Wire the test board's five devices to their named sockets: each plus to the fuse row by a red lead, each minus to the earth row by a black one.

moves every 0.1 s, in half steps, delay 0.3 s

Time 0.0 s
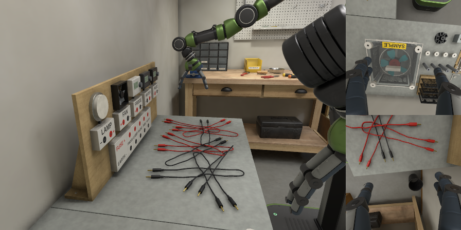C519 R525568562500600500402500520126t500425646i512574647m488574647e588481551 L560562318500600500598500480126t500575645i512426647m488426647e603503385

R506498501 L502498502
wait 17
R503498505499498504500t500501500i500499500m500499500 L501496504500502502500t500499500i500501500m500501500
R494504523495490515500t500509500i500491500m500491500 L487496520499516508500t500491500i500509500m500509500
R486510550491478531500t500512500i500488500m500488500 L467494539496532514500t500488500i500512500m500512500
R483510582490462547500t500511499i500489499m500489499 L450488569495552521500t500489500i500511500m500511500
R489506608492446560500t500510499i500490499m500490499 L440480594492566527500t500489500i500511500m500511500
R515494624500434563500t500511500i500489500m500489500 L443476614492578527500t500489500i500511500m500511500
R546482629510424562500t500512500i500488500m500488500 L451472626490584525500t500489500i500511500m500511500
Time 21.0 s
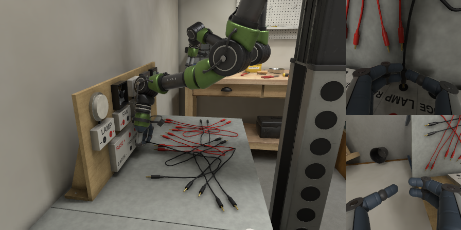C519 R521551585480598504481500402019t500481629i512518631m488518631e588521508 L467605464499596527473525407004t500512628i512491629m488490630e539517420

L494498499
L502498498500500500500
hold
hold
hold
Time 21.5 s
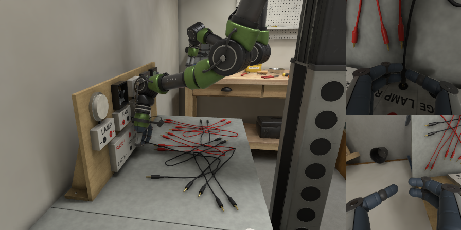C519 R521551585480598504481500402019t500481629i512518631m488518631e588521508 L467606464498596527472526407004t500512628i512490629m488490630e539517420

hold
hold
L500498498t500490495i500507496m500510495
L496496499500500502500t500486491i500511493m500514492
L492494500503500504500t500485490i500512493m500514491
L488494500503498506500m500515491
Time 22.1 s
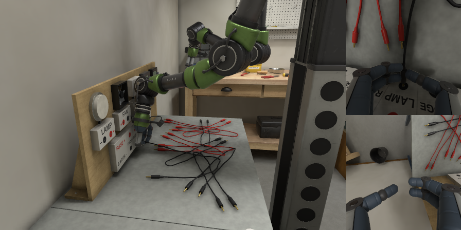C519 R521551585480598504481500402019t500481629i512518631m488518631e588521508 L467606464498596527473525407004t500512628i512491629m488490630e539517420

L484494501503498507500
L484496501502498508500
L484496501502498508500
L482496503502496510500
L478496504
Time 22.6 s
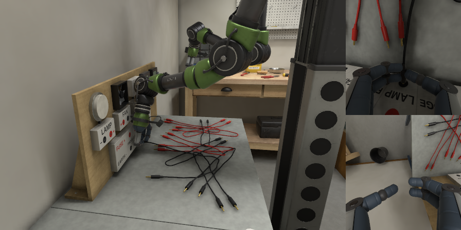C519 R521551585480598504481500402019t500481629i512518631m488518631e588521508 L465605464495596528472525407003t500511627i512490629m488490631e540517419

L476496505
L476494503
L482496501
hold
hold
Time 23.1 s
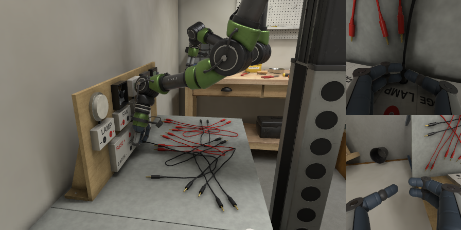C519 R522551585480598504481500402019t500481629i512518631m488518631e588521508 L463605464491596528473525407003t500510627i512490629m488490631e539517420

L492494500t500488492i500510494m500512493
L500494498t500495497i500504498m500505497
Lt500501500i500499500m500499500
L502494498t500502500i500498500m500498500
L507480493t500503500i500497500m500497500
